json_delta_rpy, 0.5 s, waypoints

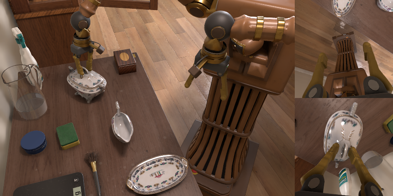R 396 -592 896, 13 -3 -99, 98 -15 13, 28. L 424 -71 1030, 0 0 -100, 0 -100 0, 100. Camera 1003 46 1542, -63 -35 -70, -48 88 0

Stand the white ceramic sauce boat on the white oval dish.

{"right": {"position": {"x": -1.1, "y": 1.0, "z": 16.5}, "rotation": {"roll": -0.1, "pitch": 0.0, "yaw": 0.0}}, "left": {"position": {"x": -0.5, "y": 7.4, "z": 0.4}, "rotation": {"roll": 0.0, "pitch": -0.1, "yaw": 0.0}}}
